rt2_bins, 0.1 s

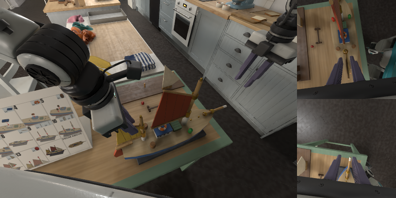R 573 -304 239, 1 1 -100, -85 -52 -1, 36. L 305 91 234, 14 -24 -96, -86 -51 0, 24. Base. Head 9 51. Camera 145 12 572, 62 10 -77, 16 -99 0

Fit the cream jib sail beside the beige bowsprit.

0 128 128 128 128 128 128 184 127 129 131 128 128 128 207 128 128 128 128 128
